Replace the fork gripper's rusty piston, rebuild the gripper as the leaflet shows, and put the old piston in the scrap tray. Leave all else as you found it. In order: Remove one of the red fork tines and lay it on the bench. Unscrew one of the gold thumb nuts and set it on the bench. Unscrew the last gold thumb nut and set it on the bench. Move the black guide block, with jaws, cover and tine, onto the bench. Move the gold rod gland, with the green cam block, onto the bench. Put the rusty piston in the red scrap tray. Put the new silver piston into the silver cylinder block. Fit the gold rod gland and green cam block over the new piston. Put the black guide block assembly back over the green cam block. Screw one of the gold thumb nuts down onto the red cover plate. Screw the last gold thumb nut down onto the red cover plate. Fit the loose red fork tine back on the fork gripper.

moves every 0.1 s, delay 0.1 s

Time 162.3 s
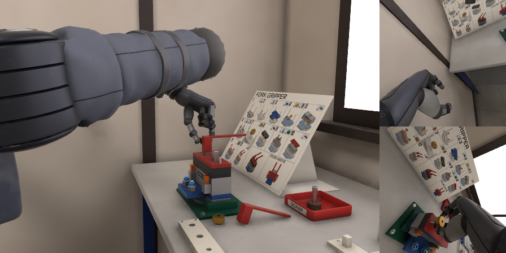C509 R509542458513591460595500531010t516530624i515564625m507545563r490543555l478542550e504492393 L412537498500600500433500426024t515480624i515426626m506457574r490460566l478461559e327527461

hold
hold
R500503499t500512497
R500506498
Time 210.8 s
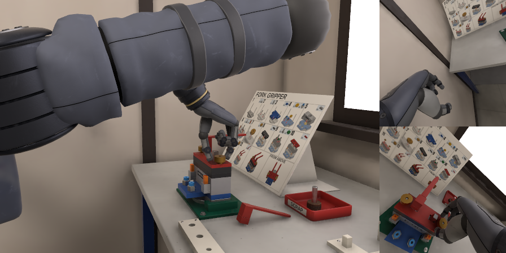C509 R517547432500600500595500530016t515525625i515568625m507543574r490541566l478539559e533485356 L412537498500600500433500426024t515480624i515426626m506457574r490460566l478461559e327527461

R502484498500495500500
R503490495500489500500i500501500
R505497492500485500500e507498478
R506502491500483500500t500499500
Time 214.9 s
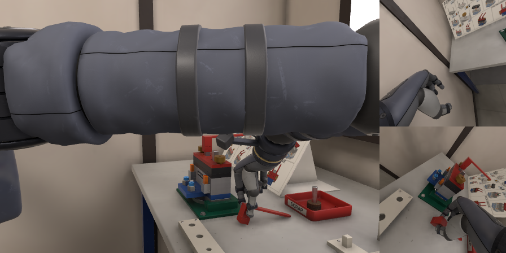C509 R530571412501600500474500596007t515531625i516563626m507543574r490541566l478539559e540503313 L412537498500600500433500426024t515480624i515426626m506457574r490460566l478461559e327526461

Rt503530486i505470485m500500497r500500497
Rt504534484i506468484m500500497l501501497
R500499500t504533485m500500497r500500497
R500492500m500500497r500500497l500500498
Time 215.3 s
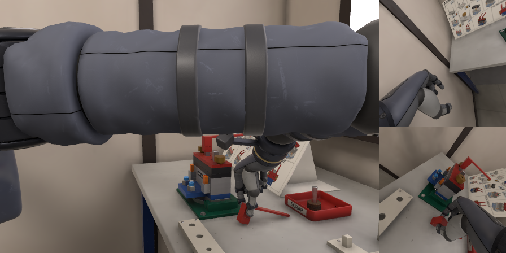C509 R530571412501600500474500596004t515533624i516561625m507543571r490541563l479540557e540503313 L412537498500600500433500426024t515480624i515426626m506457574r490460566l478461559e327526461

R499484501m500500497l500500498
R497473504501500499500m500500497r500500497l500500498
R495464507501499497500
R492459510501499496500m500500497r500501497l500501498e500484506
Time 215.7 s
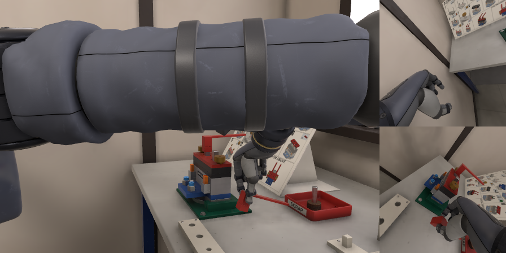C509 R530562414502600501473500596004t515533624i516561625m507543568r490541560l479540554e540501312 L412537498500600500433500426024t515480624i515426626m506457574r490460566l478461559e327526461

R491458513501500495500e500482508
R490457515501500494500m500500497r500501498l500501498e499480513
R488459516501499494500
R485463521502499492500t505532485m500501498r499501498l500501498
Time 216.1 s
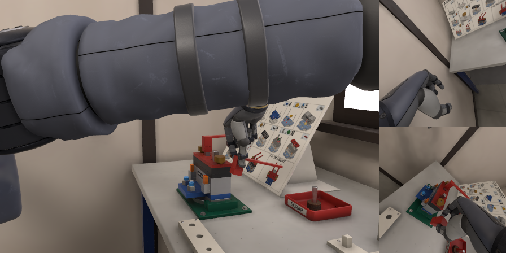C509 R527546418509600502473500596004t515533624i516561625m507543565r490541558l479541553e540494316 L412537498500600500433500426024t515480624i515426626m506457574r490460566l478461559e327527461

R482470526503499490500
R478481532503499488500
R477491534504499487500e494481538
R482502526503499490500
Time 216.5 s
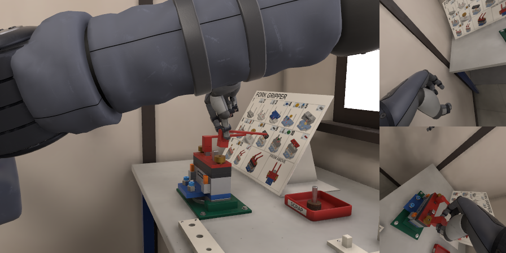C509 R518533432525596507471501596005t515533624i516561625m507544563r490542556l478542551e539486328 L412537498500600500433500426024t515480624i515426626m506457574r490460566l478461559e327527461

R490509514502499495500
R497508504
R500503500
hold
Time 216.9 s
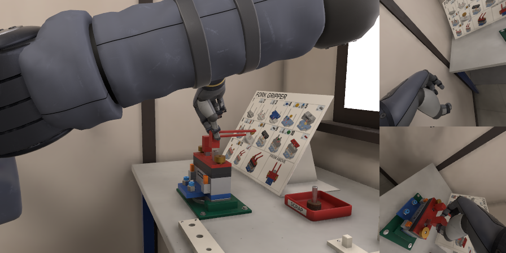C509 R515535437532594510470500595005t516533624i516561625m507544563r490542556l478542551e538483336 L412537498500600500433500426024t515480624i515426626m506457574r490460566l478461559e327527461

hold
hold
hold
hold
R500501499501502497500
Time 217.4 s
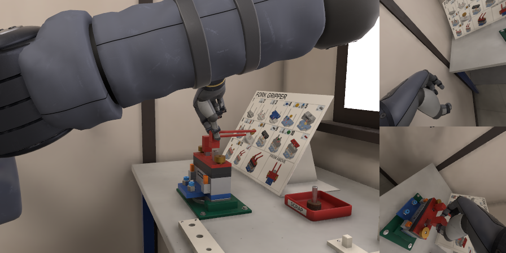C509 R515535438532594510470500595005t516533624i516561625m507544563r490542556l478542551e538483336 L412537498500600500433500426024t515480624i515426626m506457574r490460566l478461559e327527461

R499503499502503495500
R498504500502502496500
R499506500501501498500
R500507499
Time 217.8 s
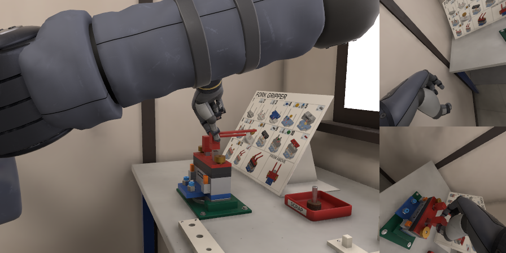C509 R514536437536593511473500596005t516533624i516561625m507544563r490542556l478542551e537483337 L412537498500600500433500426024t515480624i515426626m506457574r490460566l478461559e327527461

R500507499
R500505499
R500504500500500500500
hold
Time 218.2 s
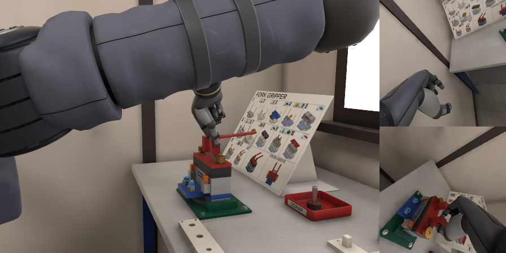C509 R514539437537592511473499596005t515533624i516561625m507544563r490542556l478542551e538484337 L412537498500600500433500426024t515480624i515426626m506457574r490460566l478461559e327527461

hold
hold
R500501500
R500503500
